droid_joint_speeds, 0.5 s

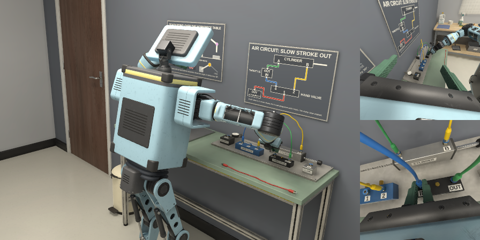R joints 93 75 -107 112 32 -38 68, 508 -402 79, 70 2 -71, 3 -100 -1, 12. L joints 80 55 -23 122 -70 66 -17, 390 159 498, 34 -88 -32, -93 -26 -26, 110. Torso joints 499. Base. Camera -1138 -1263 812, 68 66 -31, 70 -71 2

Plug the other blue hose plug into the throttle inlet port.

[-0.04, -0.04, -0.06, -0.06, -0.13, 0.06, 0.13, 1.00, 0.01, -0.01, -0.01, -0.01, -0.01, 0.00, 0.00, 0.00, -0.001, 0.000, 0.000, 0.000]
